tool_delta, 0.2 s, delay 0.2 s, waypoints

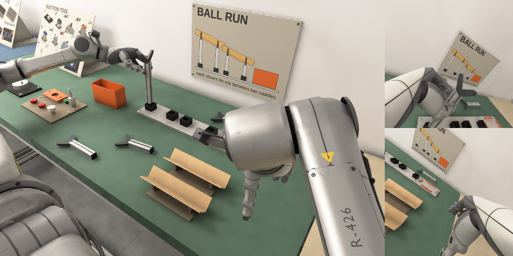R 135 407 361, 0 100 0, 61 0 79, 104, tips 9 -10 133, 25 112 135, 7 113 135, -11 113 131. L -164 410 936, 75 43 -50, -55 -1 -83, 14, tips 16 -36 133, 25 -65 135, 7 -65 135, -11 -47 60. Base. Camera 1387, 1 58 81, 100 -1 0

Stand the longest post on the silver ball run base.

R499500500500500500500 L499499502500500500487t505464483i498519492m499518490r500500500 B500499500
